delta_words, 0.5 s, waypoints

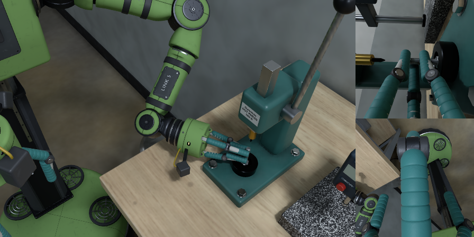R -227 456 243, 0 100 0, -79 0 -61, 102. L 157 641 460, 93 0 -37, -19 87 -46, 15. Camera 720, 1 75 66, 100 -1 0

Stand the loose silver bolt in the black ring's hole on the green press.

R right 0 L down 1 open 14
